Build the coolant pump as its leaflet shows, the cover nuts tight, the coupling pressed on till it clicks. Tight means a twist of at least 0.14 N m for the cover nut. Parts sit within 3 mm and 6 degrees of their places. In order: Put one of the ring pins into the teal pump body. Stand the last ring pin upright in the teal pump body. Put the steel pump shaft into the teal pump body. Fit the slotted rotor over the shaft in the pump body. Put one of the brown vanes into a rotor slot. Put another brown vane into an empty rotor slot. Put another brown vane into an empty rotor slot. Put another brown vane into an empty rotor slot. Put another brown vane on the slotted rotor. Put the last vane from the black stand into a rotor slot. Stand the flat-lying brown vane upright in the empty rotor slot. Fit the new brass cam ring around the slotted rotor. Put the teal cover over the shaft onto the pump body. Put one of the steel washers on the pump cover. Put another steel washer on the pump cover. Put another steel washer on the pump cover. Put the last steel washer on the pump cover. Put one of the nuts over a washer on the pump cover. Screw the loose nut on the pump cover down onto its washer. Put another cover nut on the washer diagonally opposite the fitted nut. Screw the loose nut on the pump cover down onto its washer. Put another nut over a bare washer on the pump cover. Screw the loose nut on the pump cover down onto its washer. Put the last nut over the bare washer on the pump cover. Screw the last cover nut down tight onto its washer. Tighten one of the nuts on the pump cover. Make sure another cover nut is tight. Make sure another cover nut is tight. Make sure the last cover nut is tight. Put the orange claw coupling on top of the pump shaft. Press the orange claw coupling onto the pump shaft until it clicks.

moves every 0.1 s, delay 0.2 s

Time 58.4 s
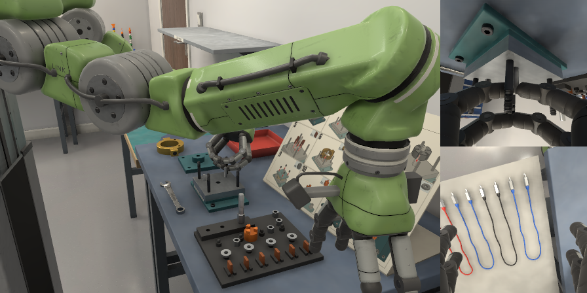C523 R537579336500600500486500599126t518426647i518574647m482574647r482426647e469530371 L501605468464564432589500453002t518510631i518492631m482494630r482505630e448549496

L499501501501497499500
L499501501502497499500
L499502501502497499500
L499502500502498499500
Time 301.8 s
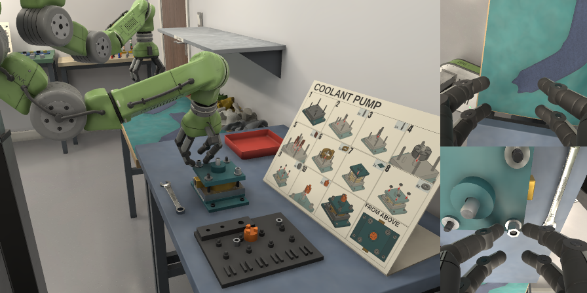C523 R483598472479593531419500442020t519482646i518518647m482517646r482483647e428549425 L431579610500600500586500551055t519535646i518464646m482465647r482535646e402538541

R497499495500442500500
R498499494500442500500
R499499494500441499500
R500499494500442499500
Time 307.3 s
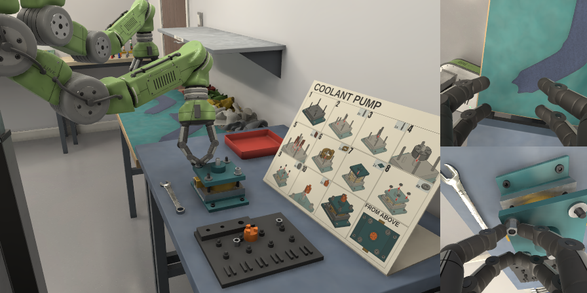C523 R486598466505593462599500511011t518485647i518512646m482508644r482494644e427550436 L431579610500600500586500551055t519535646i518464646m482465647r482535646e402538541

R502500500500466500500t500497500i500502500m500503500r500497500
R502499501500455500500t500499500i500503500m500504501r500495501
R502499502500448500500m500506501r500493501
R502500502500444500500i500502500m500506502r500493502
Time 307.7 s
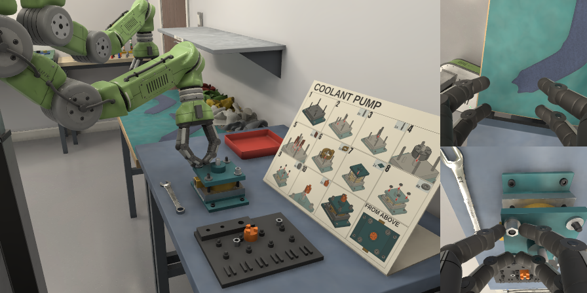C523 R488599466518593467587500549016t518483647i518514646m482510644r482491644e420554432 L431579610500600500586500551055t519535646i518464646m482465647r482535646e402538541

R502500503501443500500t501500500
R501500503501444500500i500501500m500503501r500496501
R500499504500444500500
R499500504500443500500
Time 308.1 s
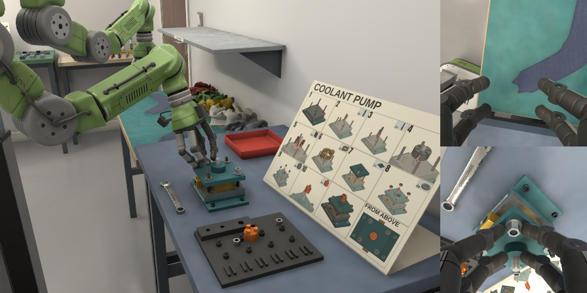C523 R489599468536593491525500597018t518483647i518517646m482516646r482484646e411557421 L431579610500600500586500551055t519535646i518464646m482465647r482535646e402538541

R498500504501443500500
R497500503501443499500
R496499502501447499500
R498499501500466499500
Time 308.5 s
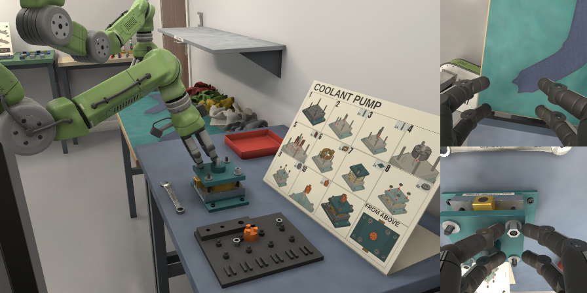C523 R488599471531593520447500585018t519483647i518517646m482517646r482483646e406557417 L431579610500600500586500551055t519535646i518464646m482465647r482535646e402538541

R499499500500486500500m500501500
hold
hold
R499499498500502500500t500503500i500498500m500498500r500502500
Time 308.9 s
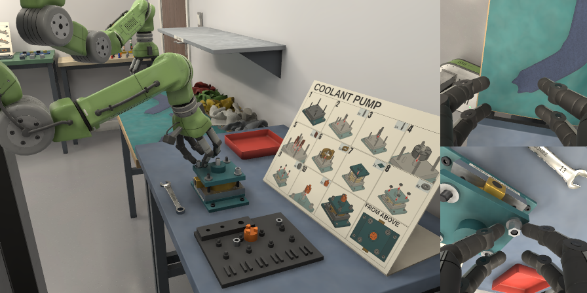C523 R488599472521593531417500556018t519483647i518517646m482517646r482482646e408557417 L431579610500600500586500551055t519535646i518464646m482465647r482535646e402538541

Rt500505500i500496500m500496500r500504500
R499500498500502500500
R499500499500503500500t500503500i500496500m500496500r500504500
R500500499500505500500t500503499i500496499m500496499r500504499
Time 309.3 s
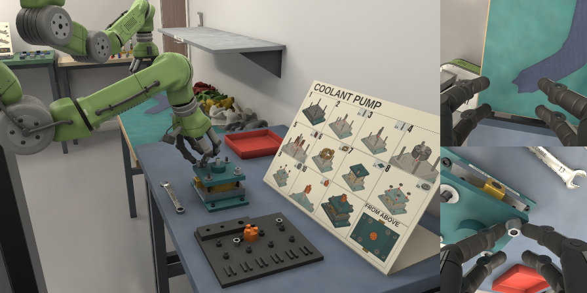C523 R488599472522593530418500558013t519486647i518515646m482516646r482485646e408557417 L431579610500600500586500551055t519535646i518464646m482465647r482535646e402538541

R500499499500507500500t500511495i500486494m500486494r500514494
R500499498500510499500t500517492i500477488m500478489r500522489
R500500498500515499500t500515493i500478489m500482491r500518491
R500499497500531500500i500479490m500487494r500513494
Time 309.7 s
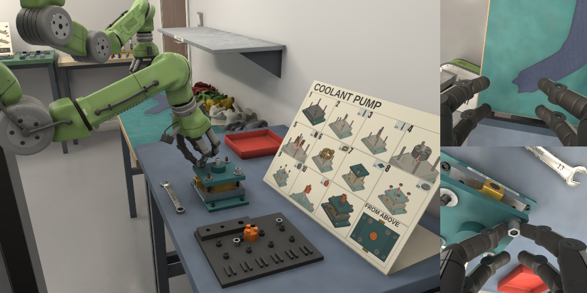C523 R488599472524593528424500564008t519489646i518513646m482507644r482493643e407557417 L431579610500600500586500551055t519535646i518464646m482465647r482535646e402538541

R500499496500544500500i500481492m500489495r500511495
R500499496501533500500t500513494i500482492m500490495r500510495
R499499498501514500500t500512495i500483493m500491496r500509496
R499499499i500484493r500508496
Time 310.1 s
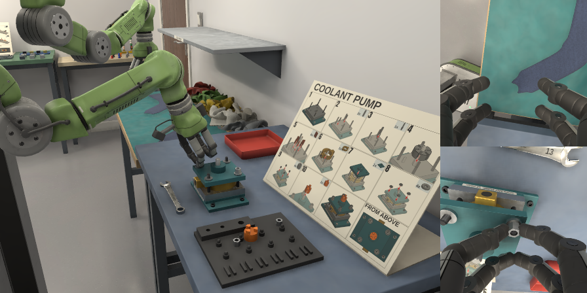C523 R489599471535593515460501592008t518489646i518512645m482506643r482495643e406558417 L431579610500600500586500551055t519535646i518464646m482465647r482535646e402538541

R499499499500500500500t501511495i500485494m500492497r500507497
R499499499500500500500t501514493i500482492m500489495r500511495
R499499499500503500500t501523487i500470483m500477486r500523486
R499499498500507500500t500530482i500461474m500469478r500531478
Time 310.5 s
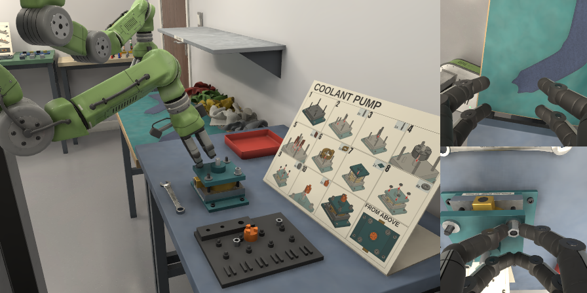C523 R489599471535593513465500594008t518488646i518512646m482506643r482494643e406558417 L431579610500600500586500551055t519535646i518464646m482465647r482535646e402538541

R499499498500509500500m500469478
R499499499500508500500i500460474m500468478r500531478
R499499499500505500500
Rm500469478
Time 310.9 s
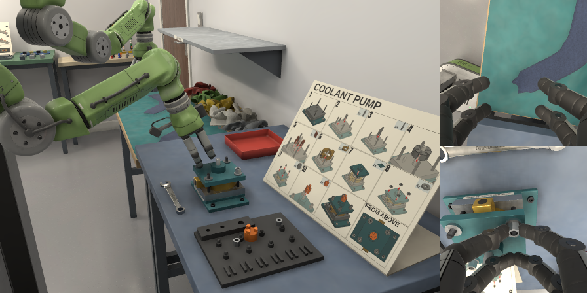C523 R489599470536593509475500597006t518489646i518512645m482505643r482495643e407558417 L431579610500600500586500551055t519535646i518464646m482465647r482535646e402538541

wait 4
R499498499
hold
Rt501530482i499461474
Ri499461474
Ri499461474
R499498500500501500500i498461474
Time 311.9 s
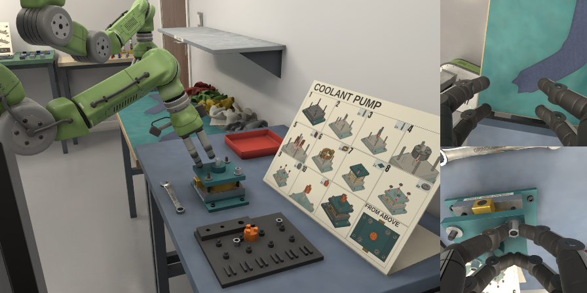C523 R489599470536593509476500597006t518489646i518512645m482505643r482495643e407558418 L431579610500600500586500551055t519535646i518464646m482465647r482535646e402538541

R499498499500504500500i498461474
R499498499500507500500i498461474
R499498499500509500500i498461474
R499498499500509500500i498461474
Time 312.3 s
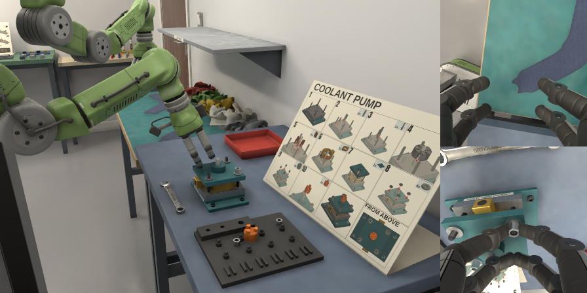C523 R489599470537593508479500598006t518490646i518512646m482505643r482495643e407558418 L431579610500600500586500551055t519535646i518464646m482465647r482535646e402538541

R499498499501506500500i498461473
Ri498461474
R499498499500501500500i498461474
Ri498461474
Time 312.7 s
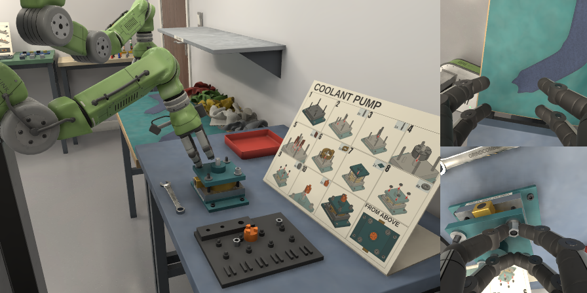C523 R489599470537593504489500599006t518489646i518512645m482505643r482495643e408558418 L431579610500600500586500551055t519535646i518464646m482465647r482535646e402538541

Ri498461473
Ri498461473
R499498499500504500500i498461474
R499498499500507500500i498461474
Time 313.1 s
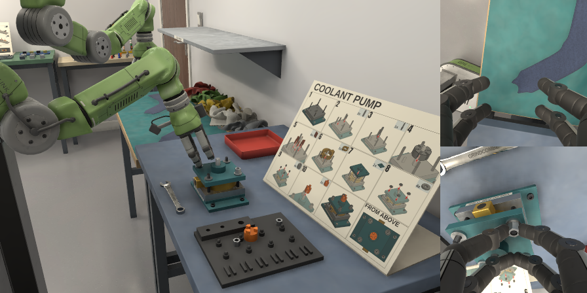C523 R489599470538593504489500599006t518489646i518512645m482505643r482495643e408558418 L431579610500600500586500551055t519535646i518464646m482465647r482535646e402538541

R499498499500508500500i497461474
R499498499501508500500i497461474
R499498499501506500500i497461474
Ri497461474
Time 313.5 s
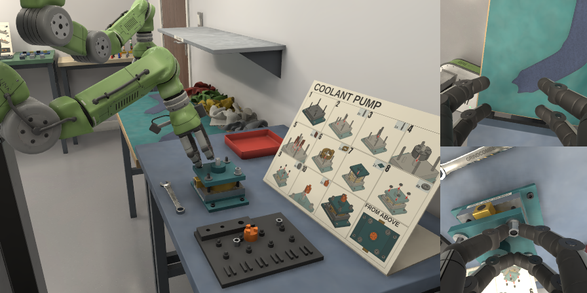C523 R489599469538593501498500600006t518489646i518512645m482505643r482495643e409558419 L431579610500600500586500551055t519535646i518464646m482465647r482535646e402538541

Ri497461474
Rt501530481i497461474
Ri497461474
R499498499500503500500i497461474
R499499499500506500500i497461474
R499499499500508500500i497461474
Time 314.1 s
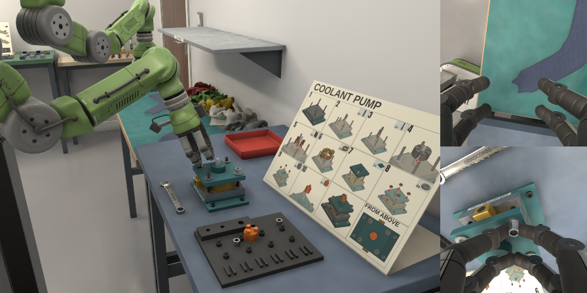C523 R489599469538593500501500600006t518489646i518512645m482505643r482495643e409558419 L431579610500600500586500551055t519535646i518464646m482465647r482535646e402538541

R499498499500508500500i497461474
Ri497461474
Ri497461474
Ri497461474
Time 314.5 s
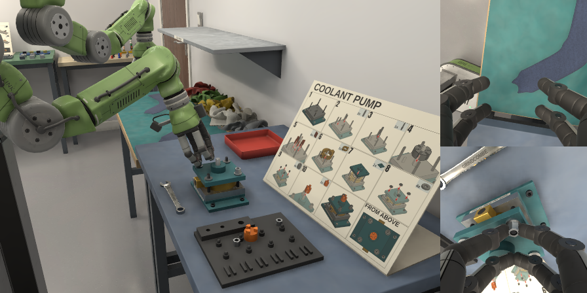C523 R489599469538592496511500599007t518489646i518512645m482505643r482495643e410557420 L431579610500600500586500551055t519535646i518464646m482465647r482535646e402538541

Ri497461474
R499499499500501500500i496461474
R499499499500504500500i496461474
R499499499500507500500i496461474
R499499498500509500500i496461474
R499499498500509500500i496461474
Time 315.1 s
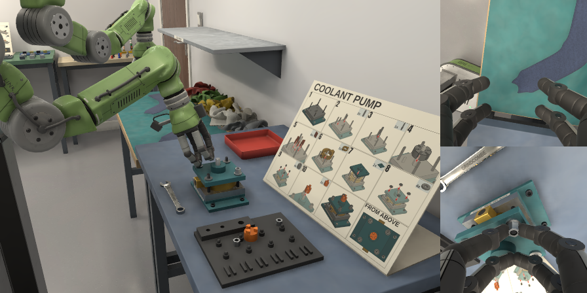C523 R489599469538592495514500599007t518489646i518512645m482505643r482495643e410557421 L431579610500600500586500551055t519535646i518464646m482465647r482535646e402538541

Ri496461474
Ri496461474
Ri496461474
R500499499500501500500i496461474
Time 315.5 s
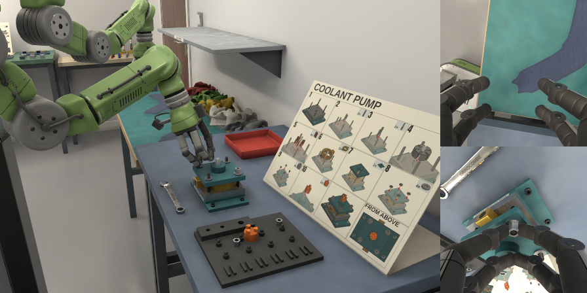C523 R489599468537593491523500597007t518489646i518512645m482505643r482495643e411557422 L431579610500600500586500551055t519535646i518464646m482465647r482535646e402538541

Ri496461474
R499499499500504500500i496461474
R499499499500507500500i496461474
R499499499500508500500i496461474
R499499498500507500500i496461474
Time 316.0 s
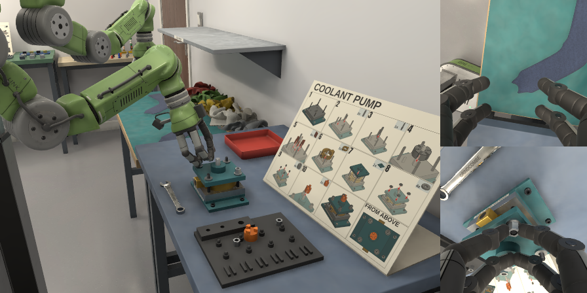C523 R489599468536593490527500596007t518489646i518512645m482505643r482495643e411557422 L431579610500600500586500551055t519535646i518464646m482465647r482535646e402538541

R499499499500505500500t502530481i496461474
R500499499i495461474
Ri495461474
Ri495461474
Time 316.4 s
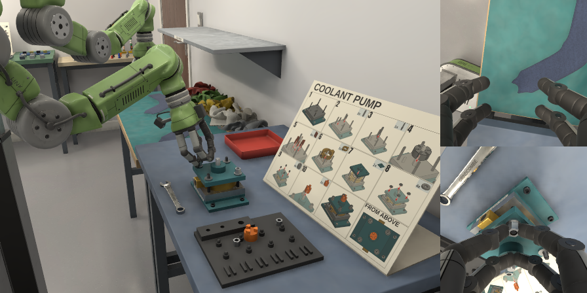C523 R489599468536593488533500594007t518489646i518512645m482505643r482495643e412557423 L431579610500600500586500551055t519535646i518464646m482465647r482535646e402538541

R499499499500502500500i495461474
R499499499500504500500i495461474
R499499499500507500500i495461474
R499499498500508500500i495461474
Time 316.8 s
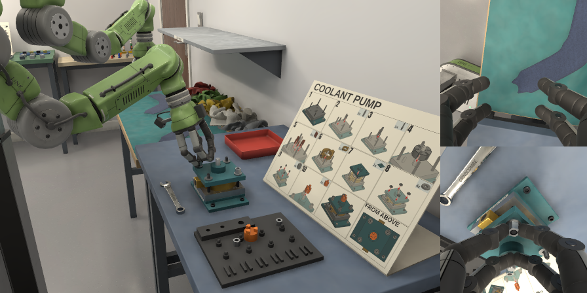C523 R489599468535593487535500594007t519489646i518512645m482505643r482495643e413557424 L431579610500600500586500551055t519535646i518464646m482465647r482535646e402538541

R499499498500508500500i495461475
Rt500530481i495461474
R500499499i495461474
Rt498525485i496462474
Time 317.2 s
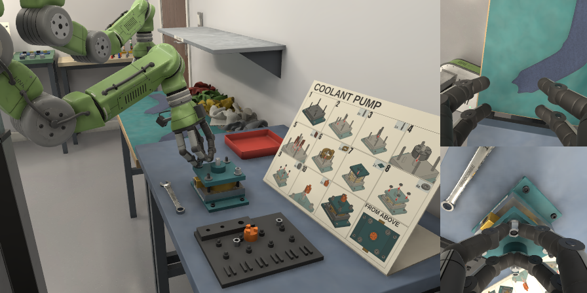C523 R488599468533593484543500590001t521493644i518510645m482505643r482495643e414557425 L431579610500600500586500551055t519535646i518464646m482465647r482535646e402538541

Rt497521487
Ri500466475r500530479
Rt498513492i500474484m500478487r500522487
R506499495500499498500t498498500i500493496m500497498r500503498
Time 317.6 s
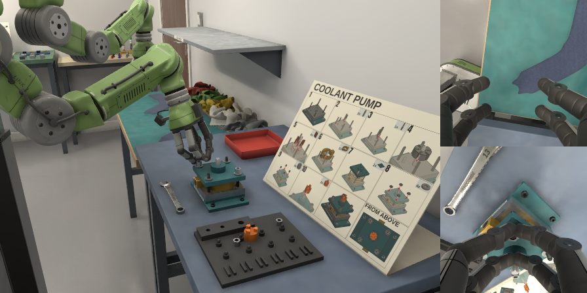C523 R487599469533593484544500590000t521497643i518508644m482505643r482495643e414557425 L430579610500600500586500551055t519535646i518464646m482465647r482535646e402538541

R506499495499498498500t498487504i500508502m500511504r500489504
R506499495499497499500t498485504i500510502m500512503r500487503
R506500495499496499500t497484504i500511502m500511503r500489503
R502501498500495500500t498490502i500507501
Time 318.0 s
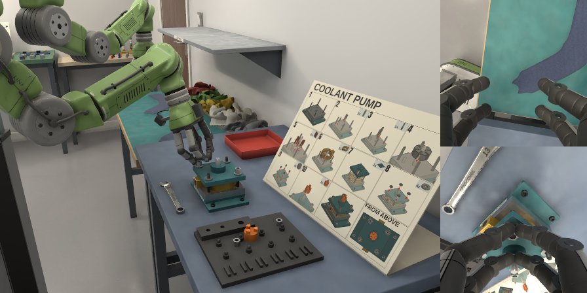C523 R488598468534593484542500591011t520486646i518513646m482512645r482488645e413557425 L431579610500600500586500551055t519535646i518464646m482465647r482535646e402538541

R499500500500493500500t499498501i500502501
R498499501500492500500t500502500
R498499500500491499500t500504499i500499500
R498499500500489499500
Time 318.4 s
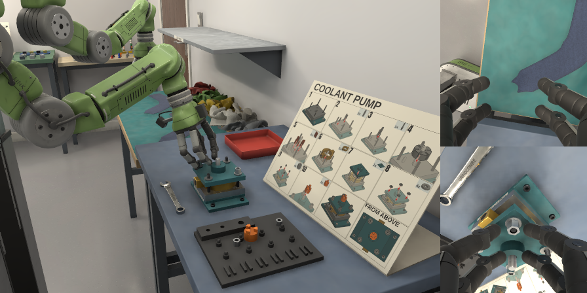C523 R489599468535593487533500594023t518480647i518519647m482518646r482483646e413557424 L431579609500600500586500551055t519535646i518464646m482465647r482535646e402538541

R499500500500482500500
R500500500500478500500
R500500499501484500500
R499500499
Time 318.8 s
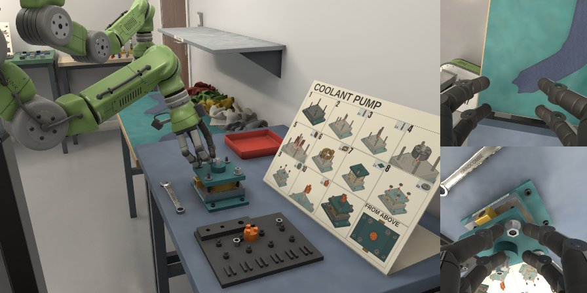C523 R489598469538593496510500599020t518482646i518518647m482518646r482483646e410557421 L431579610500600500586500551055t519535646i518464646m482465647r482535646e402538541

hold
hold
hold
R500497499t500504500i500495500m500495500r500504500 L499497499
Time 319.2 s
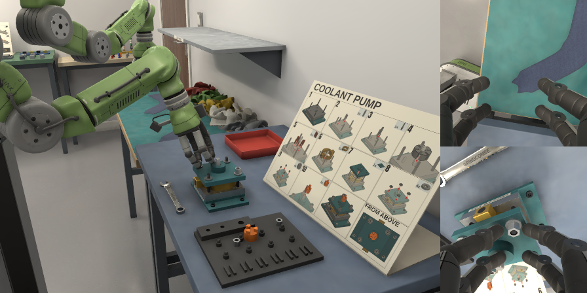C523 R489599469537593499505500600020t518482646i518518647m482518646r482483646e409558420 L431579610500600500586500551055t519535646i518464646m482465647r482535646e402538541

hold
Rt500504500i500495500m500495500r500504500
Rt500504500i500494500m500495500r500504500
Rt500504500i500494500m500495500r500504500
